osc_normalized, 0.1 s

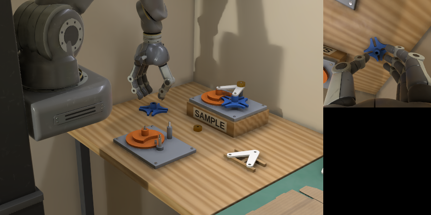R 546 287 69, 0 0 -100, -37 93 0, 40, tips 0 -33 176, 30 31 178, 0 31 178, -30 31 178. Base. Camera -360 -906 674, 57 72 -41, 78 -62 -1

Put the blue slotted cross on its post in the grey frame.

[0.001, 0.001, -0.020, 0.000, 0.000, 0.000, 0.52, 0.000, 0.018, 0.000, 0.000, -0.021, 0.000, 0.000, -0.023, 0.001, 0.000, -0.016, 0.000, 0.000, 0.000, 0.000]
